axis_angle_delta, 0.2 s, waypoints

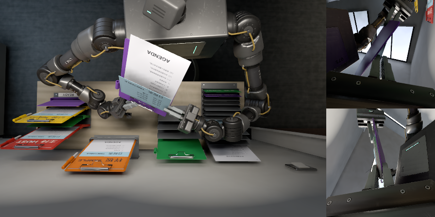R 325 -183 1191, -8 78 62, -73 38 -57, 12. L 362 -47 1257, -48 -87 8, 86 -45 26, 6. Base. Camera 391 -56 2106, -4 -1 -100, 6 100 -1

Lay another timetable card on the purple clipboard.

right position: 0.0 0.0 0.1; rotation: 0.80 0.61 0.04 0.4; gripper: 0.0
left position: 0.4 0.9 0.4; rotation: -0.72 0.40 -0.56 0.1; gripper: 0.8
base: 0.0 0.0 0.0
